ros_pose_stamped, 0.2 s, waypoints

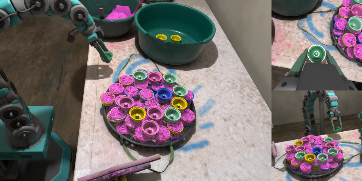R 443 147 839, 48 5 -88, 11 -99 0, 57. Camera 454 -665 1475, 12 68 -72, 99 -7 10
pose: {position: {x: 0.4427, y: 0.1470, z: 0.8395}, orientation: {x: -0.967, y: -0.053, z: -0.248, w: 0.014}}
gripper: {position: 0.0568}

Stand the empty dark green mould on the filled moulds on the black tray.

pose: {position: {x: 0.4509, y: 0.1363, z: 0.8461}, orientation: {x: -0.968, y: -0.040, z: -0.248, w: 0.010}}
gripper: {position: 0.0510}
